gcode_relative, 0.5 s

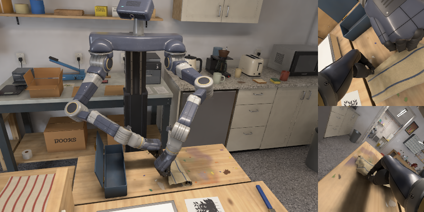R 439 52 44, -2 34 -94, -6 94 34, 0, tips 14 39 125, 17 51 126, 6 45 62, -10 43 56, -22 42 51. L 573 67 45, -3 34 -94, -6 94 34, 0, tips 10 -40 125, 18 -50 125, 7 -45 63, -10 -43 56, -22 -42 51. Base. Camera 1336 -169 777, -87 21 -44, 21 98 5

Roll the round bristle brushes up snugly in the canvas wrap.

T1 G91 G1 X-0.6 Y-0.4 Z-11.0
T2 G91 G1 X0.1 Y-1.2 Z-11.7 A0.0 B0.0 C0.0 S0.2
